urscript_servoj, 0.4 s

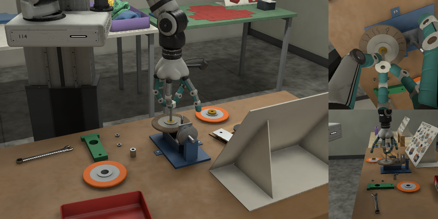R joints -58 38 107 0 35 107, 333 438 138, 0 0 -100, 65 -76 0, 21, tips 0 -19 146, 89 -29 145, 11 15 146, -11 15 147, -90 -29 145. Torso joints 861. Camera 1439 381 664, -89 3 -45, 3 100 1
servoj([-1.0116, 0.6700, 1.8634, 0.0027, 0.6029, 1.8668])
rq_move(221)
set_thumb([0.000, -0.019, 0.146])
set_index([0.089, -0.029, 0.145])
set_middle([0.011, 0.015, 0.146])
set_ring([-0.011, 0.015, 0.147])
set_little([-0.090, -0.029, 0.145])
set_torso([0.861])

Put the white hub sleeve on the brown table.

servoj([-1.0113, 0.6488, 1.8666, 0.0039, 0.6192, 1.8658])
rq_move(245)
set_thumb([0.000, -0.009, 0.141])
set_middle([0.007, 0.009, 0.143])
set_ring([-0.004, 0.004, 0.141])
